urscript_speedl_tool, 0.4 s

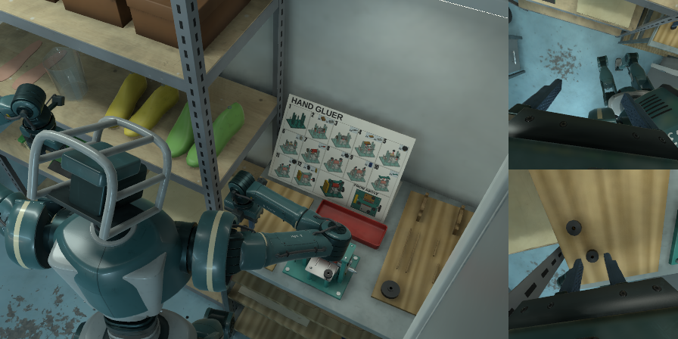R -61 1368 861, 0 100 0, 88 0 -48, 39. L -512 989 814, 0 100 0, 88 0 -47, 110. Base. Camera 1421, -2 79 62, 100 2 0

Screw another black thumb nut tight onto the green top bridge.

speedl(in_tool([-0.002, -0.003, 0.025, 0.00, 0.00, 0.00]), a=5) # right
rq_move(164) # right
speedl(in_tool([0.000, 0.000, 0.000, 0.00, 0.00, 0.00]), a=5) # left
rq_move(0) # left
set_base([0.000, 0.000, 0.000])
